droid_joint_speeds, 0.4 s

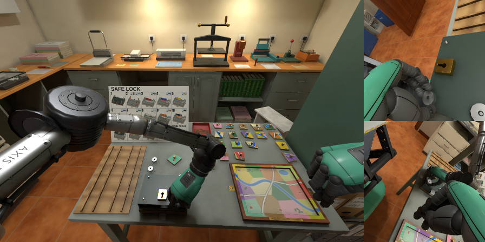R joints 7 55 18 129 105 -105 -48, 296 -260 1082, 0 0 -100, -2 100 0, 0, tips 16 63 116, 25 50 126, 5 40 120, -10 41 64, -22 40 57. L joints 93 7 -119 82 111 -94 -154, 362 42 879, 0 0 -100, 71 -70 0, 21, tips 16 -28 124, 24 -65 125, 5 -63 125, -10 -43 56, -22 -42 51. Torso joints 323. Base. Head 6 34. Camera 111 10 1394, 80 9 -60, 11 -99 -1

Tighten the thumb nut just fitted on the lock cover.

[0.00, 0.00, 0.00, 0.00, 0.00, 0.00, 0.00, 1.00, 0.000, 0.000, 0.000, 0.000, 0.000, 0.000, 0.000, 0.000, 0.000, 0.000, 0.000, 0.000, 0.000, 0.000, 0.000, 0.00, 0.00, 0.00, 0.00, 0.00, 0.00, 0.00, 0.65, 0.000, 0.014, 0.000, 0.000, -0.012, 0.000, 0.003, -0.019, 0.000, 0.001, 0.006, 0.019, -0.001, 0.002, 0.010, 0.000, 0.000, 0.000, 0.000, 0.00, 0.00]
